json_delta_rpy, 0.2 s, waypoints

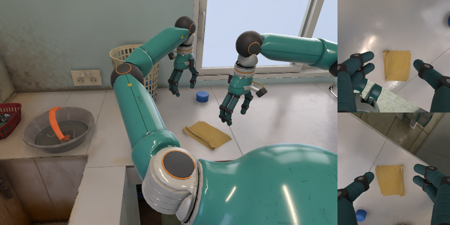R 394 -3 1032, 0 1 -100, -57 82 0, 70, tips 0 -44 145, 12 43 146, -12 43 146. L 592 143 1032, -1 -2 -100, 58 -81 1, 69, tips 0 44 145, 12 -42 146, -12 -43 147. Camera -231 260 1467, 83 -6 -55, -7 -100 0

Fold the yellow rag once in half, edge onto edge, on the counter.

{"right": {"position": {"x": 0.6, "y": -0.4, "z": 0.3}, "rotation": {"roll": 0.0, "pitch": 0.2, "yaw": 0.0}, "grip": 0.56, "thumb": {"thumb_x": 0.0, "thumb_y": -0.3, "thumb_z": 0.0}, "index": {"index_x": 0.0, "index_y": 0.6, "index_z": -0.2}, "middle": {"middle_x": 0.0, "middle_y": 0.5, "middle_z": 0.0}}, "left": {"position": {"x": 1.5, "y": 1.0, "z": 0.2}, "rotation": {"roll": 0.2, "pitch": -0.2, "yaw": 0.2}, "grip": 0.56, "thumb": {"thumb_x": 0.0, "thumb_y": 0.4, "thumb_z": -0.1}, "index": {"index_x": 0.0, "index_y": -0.5, "index_z": 0.0}, "middle": {"middle_x": 0.0, "middle_y": 0.0, "middle_z": -0.2}}}
